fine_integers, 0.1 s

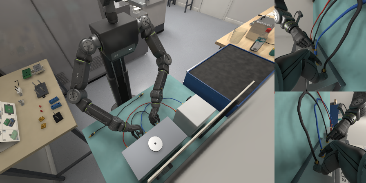R 574 -207 66, 71 1 -71, -1 100 0, 16, tips 12 20 105, 13 59 105, 6 37 61, -8 34 53, -18 33 49. L 572 -57 68, 72 3 -70, -5 100 0, 15, tips 13 -20 104, 13 -59 105, 6 -36 62, -9 -34 54, -18 -33 49. Base. Camera 824 -344 921, -53 32 -79, 58 81 -6
57365,-20681,6645,-132,23554,32,1567,1223,1963,10453,1258,5919,10475,558,3662,6057,-804,3422,5333,-1774,3252,4907,57204,-5658,6780,-533,23412,211,1536,1277,-1969,10443,1291,-5896,10492,566,-3634,6226,-871,-3408,5359,-1816,-3273,4907,0,0,0

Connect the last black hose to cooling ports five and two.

56565,-20685,7890,-129,23915,47,1585,1232,1969,10460,1205,5917,10473,558,3662,6257,-802,3399,5471,-1773,3232,5009,56341,-5452,7883,-534,23417,211,1572,1295,-1949,10481,1312,-5879,10525,564,-3635,6265,-871,-3397,5470,-1795,-3272,4921,24,-1,3
